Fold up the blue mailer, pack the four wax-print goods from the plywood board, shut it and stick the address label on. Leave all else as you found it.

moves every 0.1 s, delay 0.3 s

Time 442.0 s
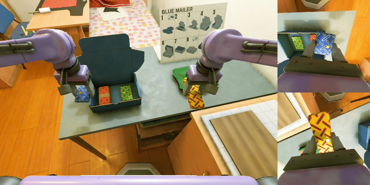C554 R550606328500600500400500500049e612536275 L443606327500600500400500500054e379537270 E500555

B500500529
R501500500 B500500521
B500500514
R502500499 L502500500500501500500 B500500507
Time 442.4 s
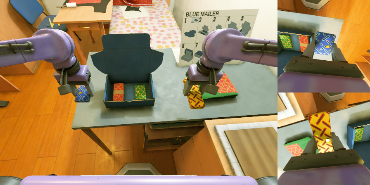C554 R550606327500600500400500500049e613536273 L443606327500600500400500500054e380537273 E500555

R501500499
hold
L500499500
hold
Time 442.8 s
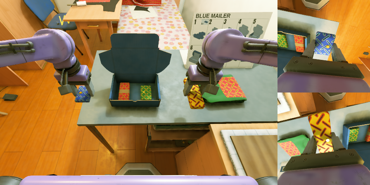C554 R551606327500600500400500500049e613537273 L443606327500600500400500500054e380537273 E500555

hold
hold
hold
L520502516
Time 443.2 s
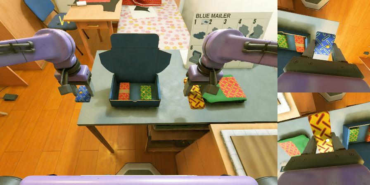C554 R551606327500600500400500500049e613537273 L443606327500600500400500500054e380537273 E500555

L540504531
L558505544e556485552
L565507548e561493553
L565513547e560502550
L559520543e557510545
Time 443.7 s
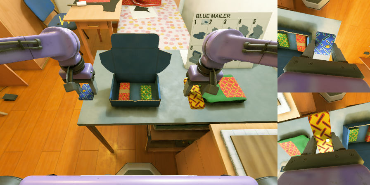C554 R551606327501600500400501500049e613537273 L448606331499600499400499500054e386534278 E500555

L549528536e549516538
L538533528e538519530
L524538518e525520522
L513541509e514519516
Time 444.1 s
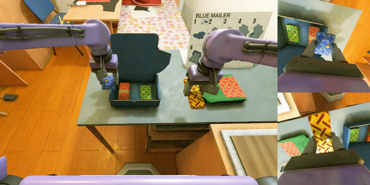C554 R551606327500600500400500500049e613537272 L467610345499600498400499500054e405533294 E500555

L505542503e507518512
L501539500e503517510
L500534500
L500527500
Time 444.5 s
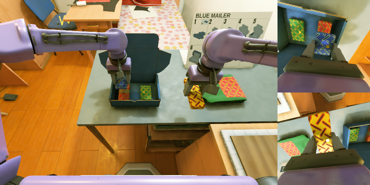C554 R551606327500600500400500500049e613537272 L477621353499600499400499500054e415539303 E500555

L500518500
R497500502 L500509500500500500514
R480500511 L499503499500500500510
R461501523 L499499499
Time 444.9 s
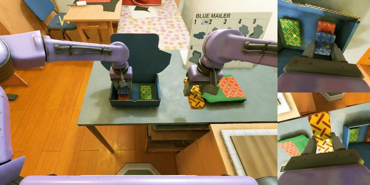C554 R551606327500600500400500500049e613537273 L477633353499600499400499500054e417544306 E500555

R445502532e451484544 L499492500
R437504536e445489547 L499483501
R435506536e443496545 L499463501
R435509535e441501542 L498445500
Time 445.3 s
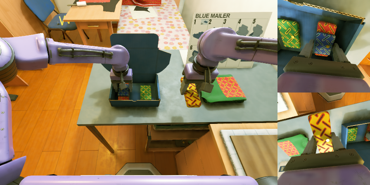C554 R544606332501600500400501500049e603532281 L477635353499600499400499500064e416545307 E500555

R439515533e443508539 L488436497
R443521530e446514535 L474438494500501500500
R451526526e454518529 L455451491500507498500
R461529521 L440464489500513497487
